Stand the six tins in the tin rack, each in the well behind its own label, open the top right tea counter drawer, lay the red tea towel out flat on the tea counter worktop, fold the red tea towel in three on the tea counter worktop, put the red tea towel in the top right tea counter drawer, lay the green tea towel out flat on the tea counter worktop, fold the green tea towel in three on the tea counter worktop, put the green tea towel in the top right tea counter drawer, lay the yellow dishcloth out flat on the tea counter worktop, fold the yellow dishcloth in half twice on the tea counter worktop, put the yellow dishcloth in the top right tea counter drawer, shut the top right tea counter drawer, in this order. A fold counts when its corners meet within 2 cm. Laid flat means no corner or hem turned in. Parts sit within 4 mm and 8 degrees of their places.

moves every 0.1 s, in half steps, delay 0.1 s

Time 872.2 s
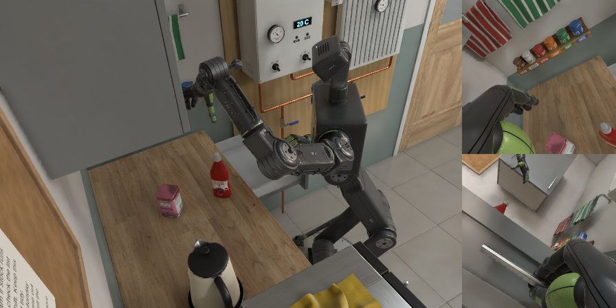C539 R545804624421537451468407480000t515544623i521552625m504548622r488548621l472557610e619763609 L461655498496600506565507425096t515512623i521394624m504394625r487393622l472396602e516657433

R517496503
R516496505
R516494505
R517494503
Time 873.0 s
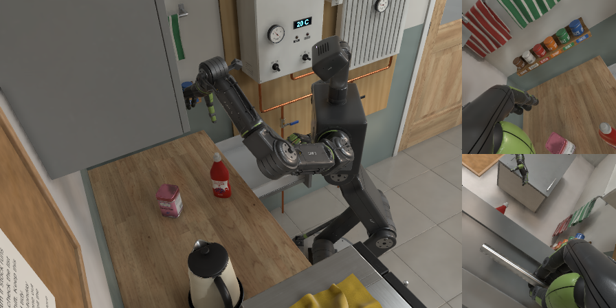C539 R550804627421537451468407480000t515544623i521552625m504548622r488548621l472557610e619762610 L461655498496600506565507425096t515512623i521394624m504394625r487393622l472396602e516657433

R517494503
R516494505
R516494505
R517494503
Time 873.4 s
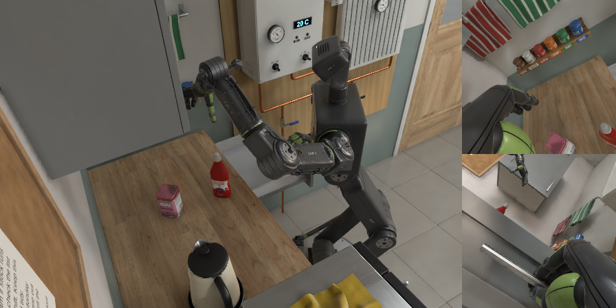C539 R552804628421537451468407480000t515544623i521552625m504548622r488548621l472557610e620761610 L461655498496600506565507425096t515512623i521394624m504394625r487393622l472396602e516657433

R517494503
R517496503
hold
R507494500
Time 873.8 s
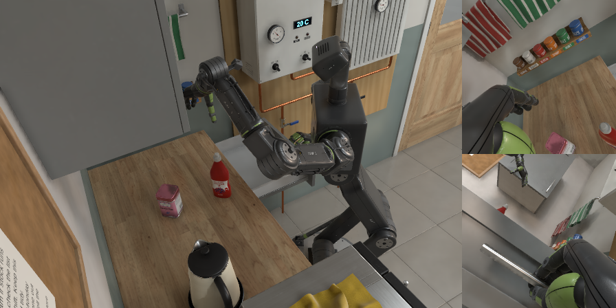C539 R554804629421537451468407480000t515544623i521552625m504548622r488548621l472557610e620761611 L461655498496600506565507425096t515512623i521394624m504394625r487393622l472396602e516657433

hold
hold
R501498498500500500500
hold
hold
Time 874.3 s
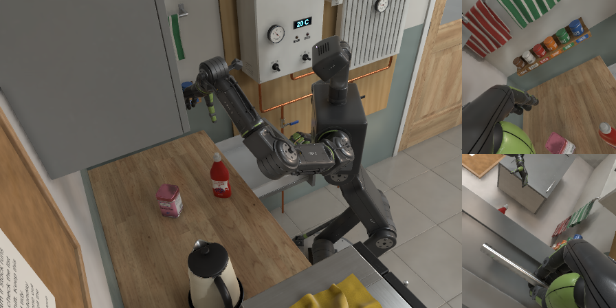C539 R554804629421537451469407480000t515545623i521552625m504548622r488548621l472557610e620761611 L461655498496600506565507425096t515512623i521394624m504394625r487393622l472396602e516657433

Rt507539475
R501498498500500500500
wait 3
Rt505533481i498481491m501496498r500497499l501497499
Rt502513494i499492497m500499499r500499499l500499500
Rt500499500i499501500m500501500r500501500l500501500
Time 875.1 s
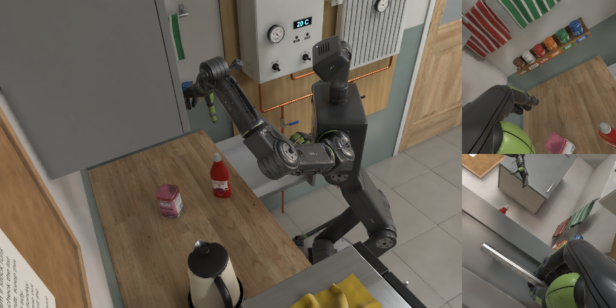C539 R554804629421537451469407480000t515544623i522553625m504548622r488548621l472557610e620761611 L461655498496600506565507425096t515512623i521394624m504394625r487393622l472396602e516657433

R501498498t500497500i499503500m499503500r500503500l500503500
Rt500496500i500504500m500505500r500505500
Rt500483501i500515500m499516502r500520501l500509500
Rt500481501m500516503r500516501l500513500
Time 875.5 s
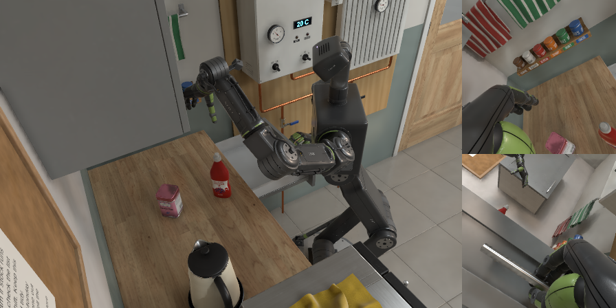C539 R554804629421537451469407480006t515537624i521559625m503556622r488556621l472562610e620761611 L462655498496600506565507425096t515512623i521394624m504394625r487393622l472396602e516657433

Rt500487501m500513503r500510500
Ri500504500m501507501r500506500
hold
hold
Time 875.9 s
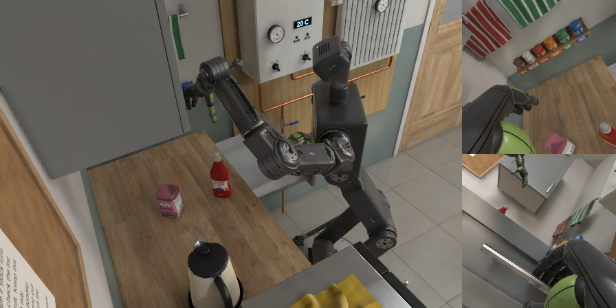C539 R554804629421537451469407480031t515524625i521570625m504569625r488569622l472572610e620761611 L461655498496600506565507425096t515512623i521394624m504394625r487393622l472396602e516657433

hold
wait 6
R525482513498500499500t500497500i500503500m500503501r500503500l500503499
R547464527499498497500t500495500i500505500m500505501r500505500l500505499
R535442527501492494500
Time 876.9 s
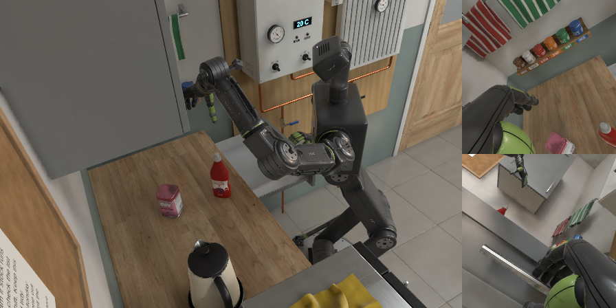C539 R557802630422538450468407481034t515522625i521572625m504571625r488572622l472574609e623758612 L461655498496600506565507425096t515512623i521394624m504394625r487393622l472396602e516657433

R510424518502486489500t500495500i500504500m500504500r500504500l500504500
R500408512503482488500m500503500e547452522
R496398510502482489500t500496500i500504500m500504500r500504500l500504500
R496398507502482489500e529464514
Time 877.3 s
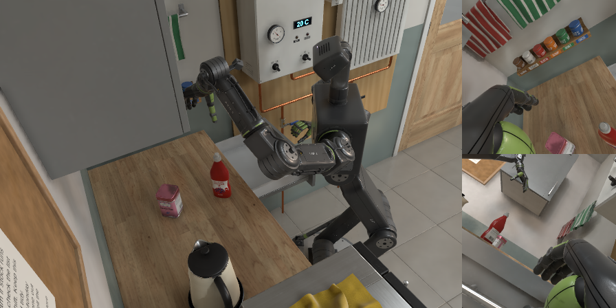C539 R560785634431545443463411475045t515517625i521577625m504576626r488577622l472579609e633749616 L462655498496600506565507425096t515512623i521394624m504394625r487393622l472396602e516657433

R496404507502482489500t500496500i500504500m500504500r500504500l500504500e520472513
R498424503502482489500e508482517
R496444500501482491500t500496500i500503500m500504500r500504500l500503500e497494517
R489462491500482496500
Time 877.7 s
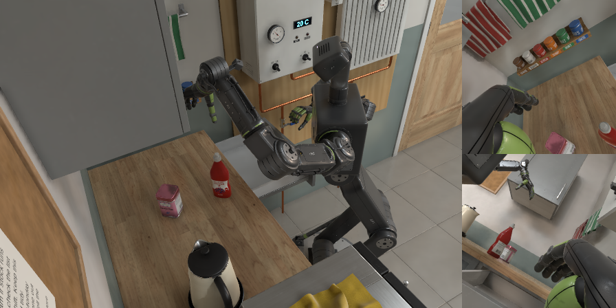C539 R560767635443551436459414468053t514513625i521581625m504581626r488581622l472584609e635744620 L462655498496600506565507425096t515512623i521394624m504394625r487393622l472396602e516657433

R482472479500480500500t501496500i500504500m500503500r500503500l501501500
R473478464500478500500i500503500r500502500l501501500
R464482452500478500500t500496500i500504500m500504500r500503500l501501501
R455484439501478498500r500503500
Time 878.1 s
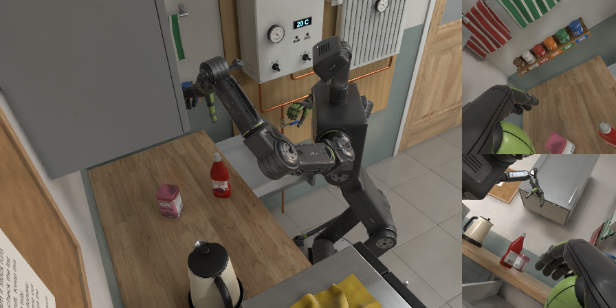C539 R556762629455552428464415462061t515509625i521585625m504584626r488585622l473586609e632745623 L462655498496600506565507425096t515512623i521394624m504394625r487393622l472396602e516657433

R451484432501480498500t500497500i500503500m500504500r500504500l500502500e480510513
R446484424500480500500l500503499e476512516
R443486417500480500500t500496500i500504500m500503500r500504500l499505499e468518518
R439488412500480500500t500497500i500503500l499504499e457522520
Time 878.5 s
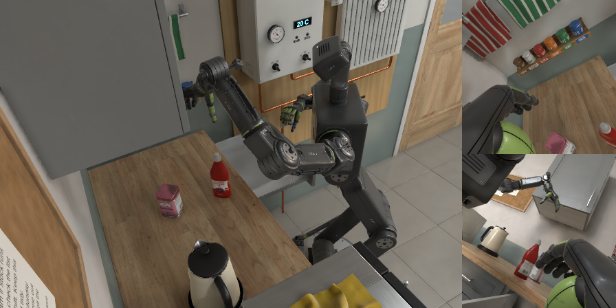C539 R545759613467553422470416456068t515506625i521588625m504589626r488589622l473589609e627748627 L461655498496600506565507425096t515512623i521394624m504394625r487393622l472396602e516657433

R436488410501480498500t500496500i500504500m500504500r500503500l499504499
R436486410501478498500
R439486412502480501500t500496500i500503500m500504500r500503500l500503499
R441486416502480501500r500503500
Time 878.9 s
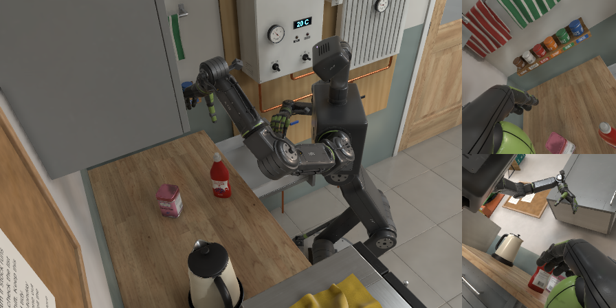C539 R532757594482554418476416451076t515502625i521592626m504593626r487592622l472594608e613754632 L461655498496600506565507425096t515512623i521394624m504394625r487393622l472396602e516657433

R444484420500480500500t500497500i500503500m500503500r500504500l500503499
R448482428502482501500
R456480435507488504500t500498500i500503500m500502500r500502500l500502499
R463478439514496508500l500502499
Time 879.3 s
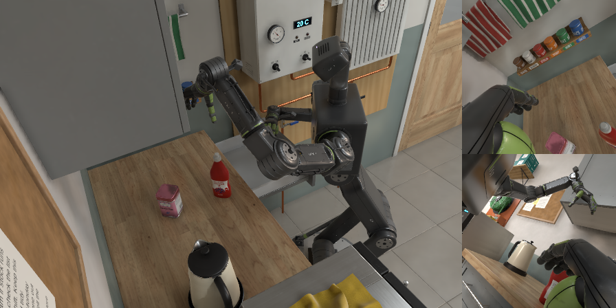C539 R521754578493555417484417446083t515498625i521596626m504596626r487597622l472596607e595759634 L461655498496600506565507425096t515512623i521394624m504394625r487393622l472396602e516657433

R466476441520506513500t500498500i500502500m500502500r500502500l500503499e454500509
R467474444524510518500
R468474445526510519500t500498500i500501500m500502500r500502500
R468474445524512518500
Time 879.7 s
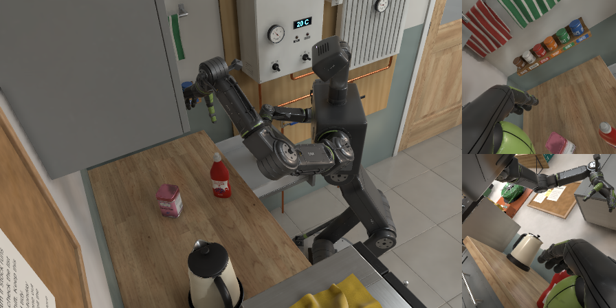C539 R513749565486567427490425434088t515496625i521598626m504598626r487598622l472598605e585759636 L461655498496600506565507425096t515512623i521394624m504394625r487393622l472396602e516656433

R468474445524512518500t500499500i500501500m500502500r500502500l500501499
R468472445524510518500i500501500
R468472445524510518500t500498500i500502500m500502500r500502500l500502499
R470472446524510518500l500500501
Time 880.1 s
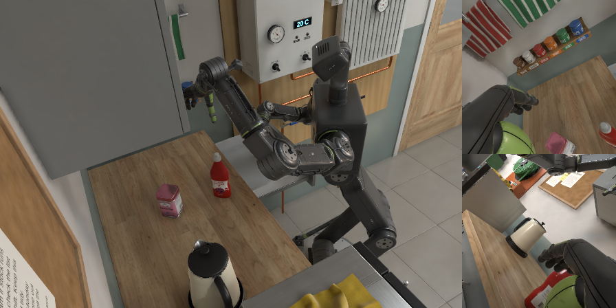C539 R505745554473577442493438422091t515494625i521600625m504600626r487600622l472599605e570758636 L461655498496600506565507425096t515512623i521394624m504394625r487393622l472396602e516656433

R472470447524510518500i500501500m500502500l500500501
R472470447524510518500r500501500l500501500e407500456
R472470450524510518500t500499500i500501500m500502500r500502500e406496446
R474470451524510518500l500502499
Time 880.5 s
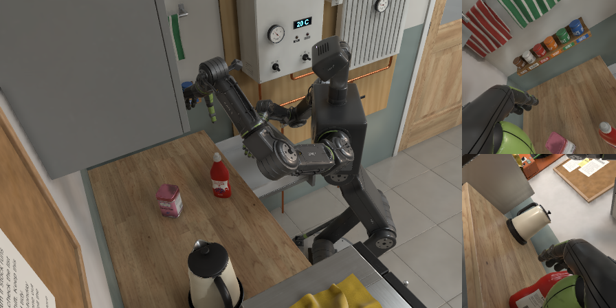C539 R498740543459582459494453412095t515492624i521601625m504602626r487602622l472601604e550757628 L461655498496600506565507425096t515512623i521394624m504394625r487393622l472396602e516657433

R476468452524510518500t500498500i500501500r500502500
R476468452525510516500i500501500l499502499
R478470453525510516500t501498499i500502499m500502499r500501499l499502499
R478470456524508518500
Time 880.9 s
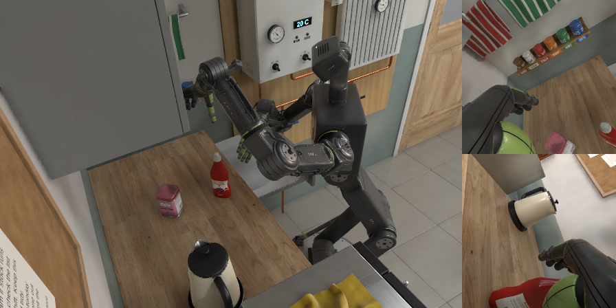C539 R492733533447582479492470405096t515490623i521603625m504603626r487604622l472602604e530751615 L461655498496600506565507425096t515512623i521394624m504394625r487393622l472396602e516657433

R478468456523508517500t500499500i500503499m500502500r500502500e429448448
R480468457524508515500e428430457
R480468460525508516500t500498499i500505498m501502500r500502500l500501499e430420461
R481468462524508518500t500498500i500503499e439416462
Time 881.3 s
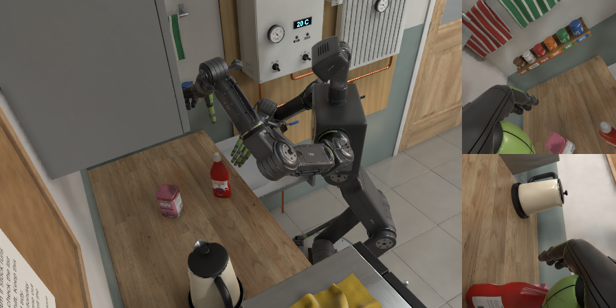C539 R486727524437577497489487401096t515489623i521603625m504605625r487606622l472603603e515737605 L461655498496600506565507425096t515512623i521394624m504394625r487393622l472396602e516656433

R485470464523508517500m500501500e450418464
R492480479514506511500e470446476
hold
R502498504
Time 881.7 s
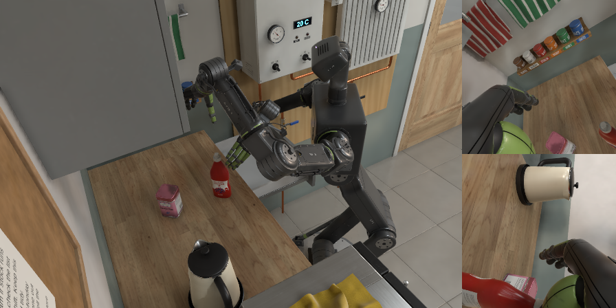C539 R482722519430570511484500401096t515487623i521606624m504607625r487607621l472601604e508725600 L461655497496600506565507425096t515512623i521394624m504394625r487393622l472396602e516657433

hold
hold
hold
hold
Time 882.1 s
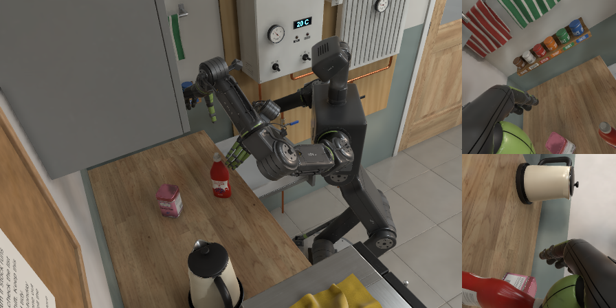C539 R482722519430571511484500401096t515488623i521606624m504607625r487607621l472601604e508725600 L461655498496600506565507425096t515512623i521394624m504394625r487393622l472396602e516656433

R503498502
R505498503
hold
hold
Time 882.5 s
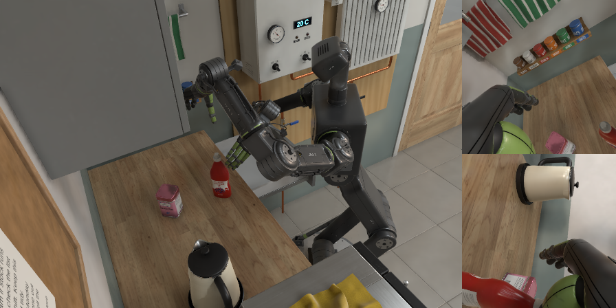C539 R482722519430571511484500401096t515488623i521606624m504607625r487607621l472601604e508726600 L461655498496600506565507425096t515512623i521394624m504394625r487393622l472396602e516656433

hold
R490516501501502503500t500501501i500499500m500499500r500499500
R479534499502504508500t500502501i500498501m500498500r500498500l500502499
R476542501501504510500
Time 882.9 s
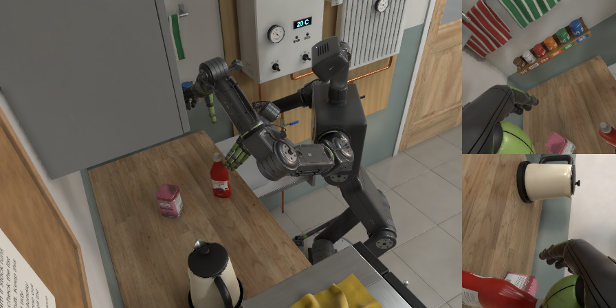C539 R480726519428569513483500402096t515489623i521605624m504606625r487606621l472601604e509728601 L461655498496600506565507425096t515512623i521394624m504394625r487393622l472396602e516656433

R475540503501504510500m500498500r500498500
R472538504502504508500t500501500
R470536503502504508500t500503501i500497501m500496500r500497500l500498501
R468532506t500509502i500494501m500497500
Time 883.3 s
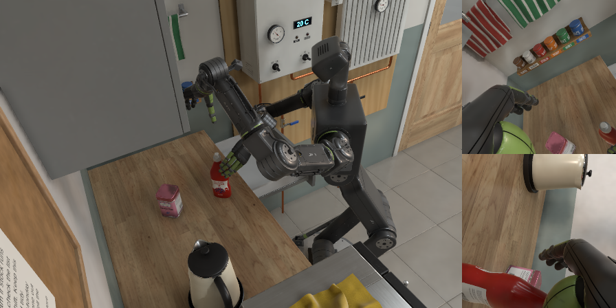C539 R473735519425564516480500402096t515491624i521603625m504603625r487603621l473602603e512732604 L461655498496600506565507425096t515512623i521394624m504394625r487393622l472396602e516656433

R467532508500500504500t500504500i500495500m500496500r500496500l500497501
R465530511t500509502i500497501l500498501
R467526512501500503500t500521501i500491502m500493500
R479514508t500498499i500500499m500499500
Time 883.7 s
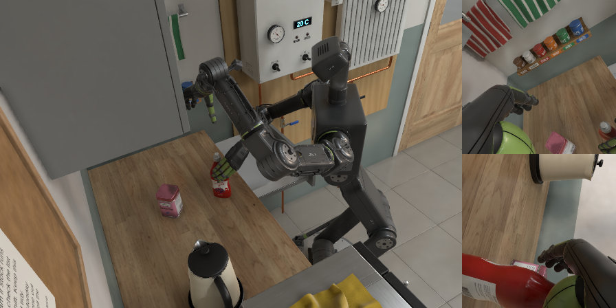C539 R465741521423562516479500402078t515504626i521596627m504598625r487600621l473600605e514735607 L461655498496600506565507425096t515512623i521394624m504394625r487393622l472396602e516656433

hold
Ri500506498
hold
R503498502
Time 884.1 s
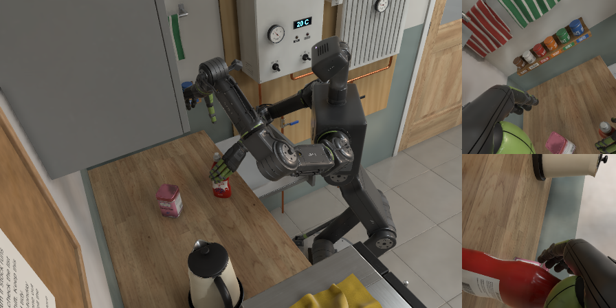C539 R464742521423562516479500402088t515496624i521599625m504598625r487599621l473599605e514735607 L461655497496600506565507425096t515512623i521394624m504394625r487393622l472396602e516657433

hold
Rt500513500i500487500m500488500r500488500l500494503
hold
Rt500512500i500488500m500488500r500488500l500493503
Rt500511500i500488500m500488500r500488500l500489502
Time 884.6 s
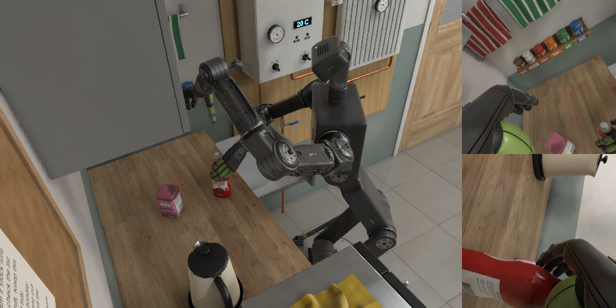C539 R464742521423562516479500402063t515508624i521586625m504586625r487587621l473593608e514735607 L461655498496600506565507425096t515512623i521394624m504394625r487393622l472396602e516656433

Rt500512500i500488500m500488500r500488500l500489501
Rt500510500i500488500m500488500r500488500l500488500
Rt500498500i500496500m500495500r500494500l500491500
Rt501511498i500495499m500500499
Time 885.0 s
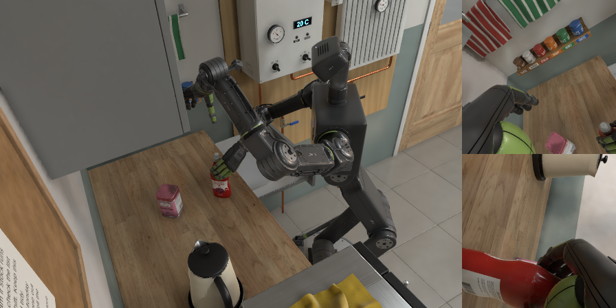C539 R464742521423562516479500402046t515514625i521575626m504574626r487573622l473578609e514735607 L461655498496600506565507425096t515512623i521394624m504394625r487393622l472396602e516656433

Rt502526494i499489497m500498498
Rt503536490i499484496m500494497
Rt503532491i499482496
Rt503533491i500477495m501488498r500496500l499496500
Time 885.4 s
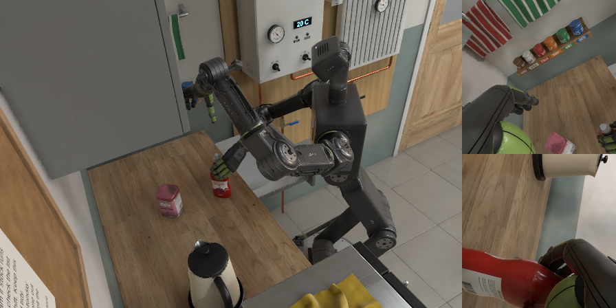C539 R464742521423562516479500402043t515519624i521577625m504576625r487573622l473575609e514735607 L461655498496600506565507425096t515512623i521394624m504394625r487393622l472396602e516657433

hold
Rm500488497
Rt503534490r500495499
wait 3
R501474506
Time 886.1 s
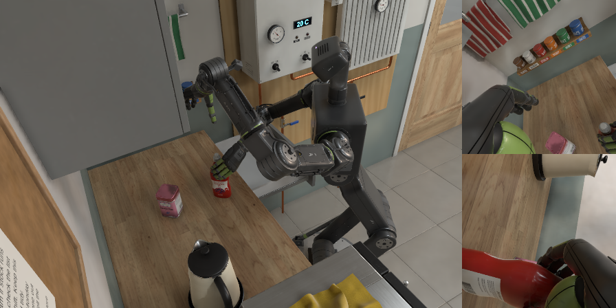C539 R464742521423562516479500402042t515518624i522576625m504574625r487570622l472571609e514735607 L461655498496600506565507425096t515512623i521394624m504394625r487393622l472396602e516657433

R495454511
R485454521499502502500
R474470534499504502500
R461480544499506502500
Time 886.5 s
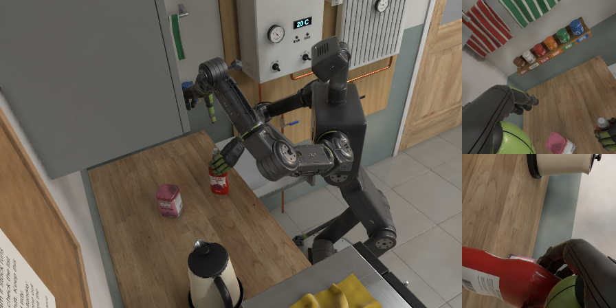C539 R462736524424562517479500402042t517518624i522576625m504573625r487568621l472571609e512731610 L461655497496600506565507425096t515512623i521394624m504394625r487393622l472396602e516656433

R448484553499506502500
R440488559500506500500
R432490564500506500500
R429490564t500535489
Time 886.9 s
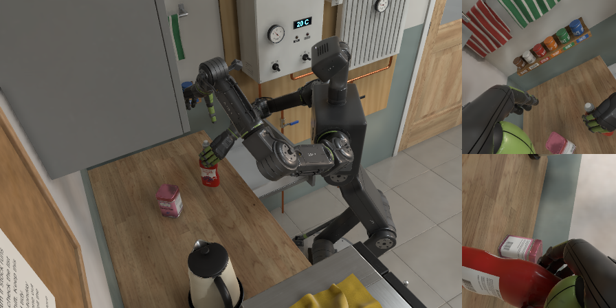C539 R449734536424562520474500403042t517518624i522576625m504573625r487568621l472571609e513728617 L461655498496600506565507425096t515512623i521394624m504394625r487393622l472396602e516656433

R431490565501504503500
R433490562501506503500
R438494558500506500500
R441496553500506500500
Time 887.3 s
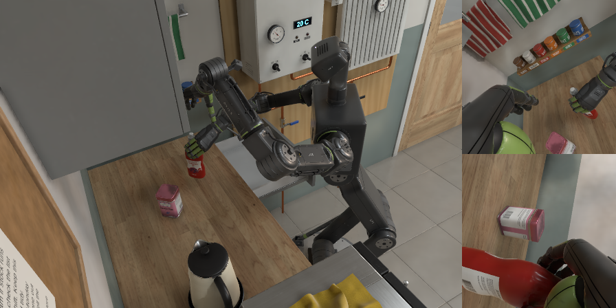C539 R434733549425561523471500404042t516518624i522576625m504573625r487568621l472571609e514724622 L461655498496600506565507425096t515512623i521394624m504394625r487393622l472396602e516657433

R443494549499506502500
R443496547499506502500
R443498547500506500500
R443500547500506500500t499535489r501497499
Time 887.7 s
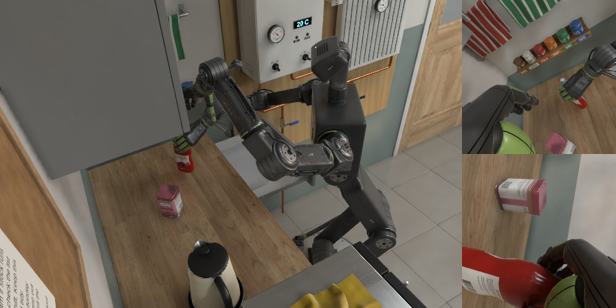C539 R420734560426562527466500406042t516518624i522576625m504573625r487568621l472571609e513721622 L461655498496600506565507425096t515512623i521394624m504394625r487393622l472396602e516657433

R443500547499506502500
R443502547499506502500
R442502544499506502500
R441504541500506500500
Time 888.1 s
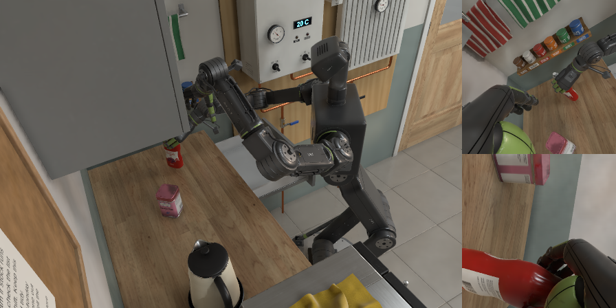C539 R407735570427562530462500408042t516518624i522576625m504573625r488568621l472571609e510718618 L461655498496600506565507425096t515512623i521394624m504394625r487393622l472396602e516657433

R441504541502506501500
R440504540501506503500
R443506538499506502500i498478494
R468502525
